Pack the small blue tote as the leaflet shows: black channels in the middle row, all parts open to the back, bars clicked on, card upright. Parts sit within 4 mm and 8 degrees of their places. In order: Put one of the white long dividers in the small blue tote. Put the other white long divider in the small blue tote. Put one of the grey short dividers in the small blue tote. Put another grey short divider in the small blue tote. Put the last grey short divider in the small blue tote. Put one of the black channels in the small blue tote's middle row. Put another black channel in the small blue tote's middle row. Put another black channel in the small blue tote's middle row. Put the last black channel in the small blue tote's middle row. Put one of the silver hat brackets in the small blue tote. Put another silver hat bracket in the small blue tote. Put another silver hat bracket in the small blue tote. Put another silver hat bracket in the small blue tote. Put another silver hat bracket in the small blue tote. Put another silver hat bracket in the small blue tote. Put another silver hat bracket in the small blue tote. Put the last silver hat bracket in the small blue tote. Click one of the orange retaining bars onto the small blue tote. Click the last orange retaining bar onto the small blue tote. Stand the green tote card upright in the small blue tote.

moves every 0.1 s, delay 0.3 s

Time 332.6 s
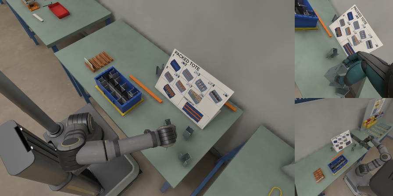C558 R520703325491599485552517584029t513518604i518559605m504560605e437647291

R472500534501480501500
R473500534501481501500
R472500533501481501500e504505496
R471499532501481501500
R470498531501480500500
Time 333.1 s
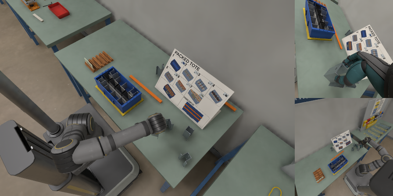C558 R507703339496599485525516596029t513518604i518559605m504560605e434647289

R470498531500480500500
R469498531501480500500
R469499532501481501500
R470499533501481501500
R471499534500481501500
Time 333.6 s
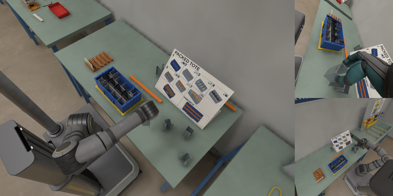C558 R496703352500599485499515599029t513518604i518559605m504560605e436649288

R471499535501481500500e520500508
R471500536501480500500e522500510
R471500534501480500500e522500512
R472500532501480501500
R472501531501481501500t503519496
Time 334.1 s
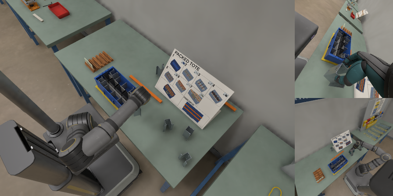C558 R481703368504599486467515593029t513518604i518559605m504560605e441648291

R472502531501482501500
R474504529501486500500
R476506525501490500500
R481508519
R486508515
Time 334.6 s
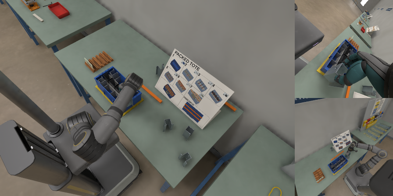C558 R468703382508599489440513579029t514518605i518559605m504560605e451647298

R491507510
R494504507
hold
hold
R501500500
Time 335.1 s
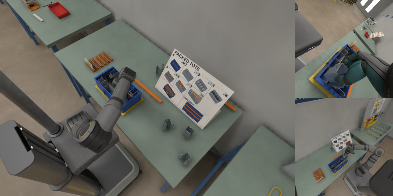C558 R461706391509599490434513574029t514518605i518560605m504560605e455645304

hold
Rt500518495
hold
R500500501500499500500
R499500501500498499500
R499502501500497499500
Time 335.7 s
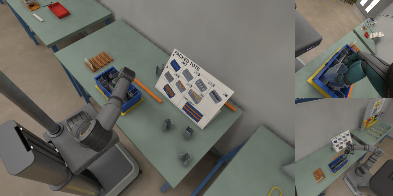C558 R460707392509599491434513574029t514518605i518560605m504560605e455645305

R498503500501497498500
R499506500501497498500
R500508500
R500510499
R500511499
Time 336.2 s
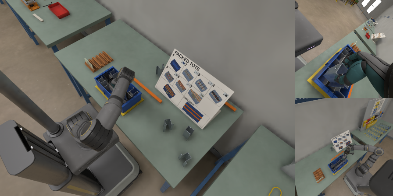C558 R459708392510599491432513572029t513518605i518559605m504560605e455645305

R500512500e505503501
R500512500
R500511500
R500509499
R500507500
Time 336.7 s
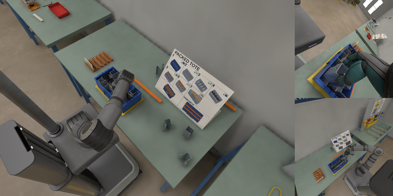C558 R459713392512599492431514571029t513518605i518559605m504560605e456645305

R500505500
hold
hold
hold
hold
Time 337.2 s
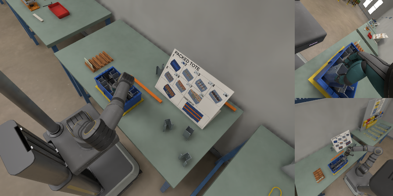C558 R459717392512599492431514571029t513518605i518559605m504560605e458646306

R500501500
R500504500
R500506500
R500506500
R500505500
R500505500
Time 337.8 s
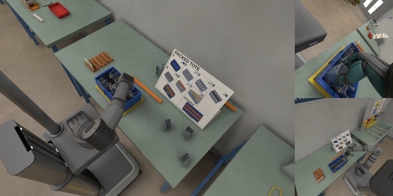C558 R458718392512599492431514571029t513518605i518559605m504560605e458646306

R501505500
R501505500
R501505500
R501505500
R501505500
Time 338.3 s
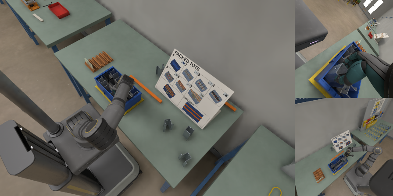C558 R458721391512599492431514571029t513518605i518559605m504560605e458646307

R500506500
R500506500
R500505500
R501505500
R501505500
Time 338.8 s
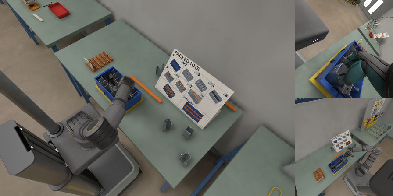C558 R459723391512599492431514571029t513518605i518559605m504560605e459646307

R500506500
R500506501
R500506501
R500506500
R500505500
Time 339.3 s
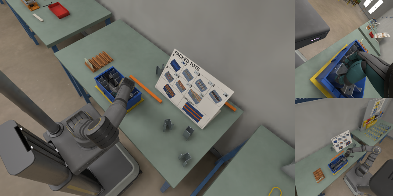C558 R458726391512599492431514571029t513518605i518559605m504560605e460646308

R501505500
R501505500
R501505500
R501505500
R500505500
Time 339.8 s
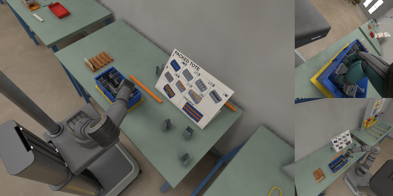C558 R458729392512599492431514571029t513518605i518559605m504560605e461646309

R500505501
R500505501
R501506501
R501506500
R500505500
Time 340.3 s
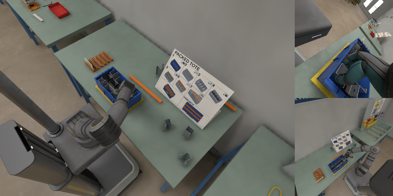C558 R458732392512599492431514571029t513518605i518559605m504560605e462647310

R500504500
hold
R500499500
hold
hold
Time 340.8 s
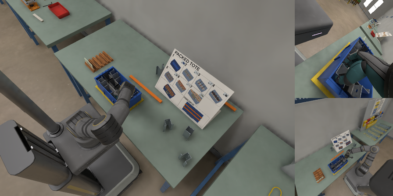C558 R458734392512599492431514571029t513518605i518559605m504560605e463647311

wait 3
Ri499488497m500494499
R501500500t501509499i500494499m500497500
Rt500499500i501500500m500500499
Ri500501500m500501500
Rt500499500i500502500m500502500
Rt500499500i500502500m500502500
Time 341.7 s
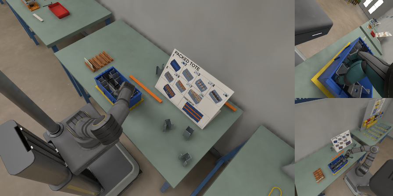C558 R458734392512599492431514571030t513517605i518560605m503560606e463647311

Rt500498500i500503500m500503500
Rm500502500
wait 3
R501498501
R501496501
R501494501
R501492500
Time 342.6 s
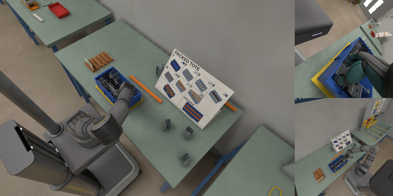C558 R458734392512599492431514571037t513514605i518564606m503563605e463647311

R500489500t500501500i499500500
R500487499
R500486499
R500487500
R501491500
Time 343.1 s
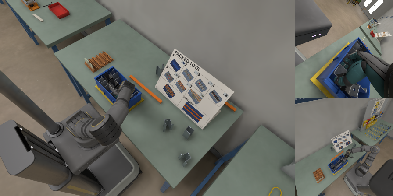C558 R459731392512599492431514571037t513514605i518564606m503563605e462647311

hold
hold
hold
R500497500t500498500i500502500m500503500
R500493500t500492500i500508500m500508500
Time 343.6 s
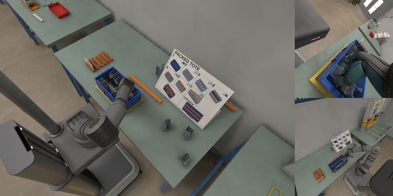C558 R458727392512599492431514571037t513514605i518564606m503563605e460646309

R500488500
R500484500
R502483498500503500500t500498500
R506485496500506500500
R512490493501512500500
R518495492501516500500
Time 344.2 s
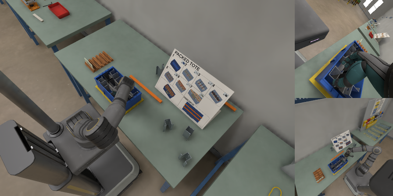C558 R458724392512599492431514571050t513508605i518571606m503570605e459646308

R522499490501519500500
R524501490501519500500
R524501490502519500500
R523501491502519500500
R522500490502519499500
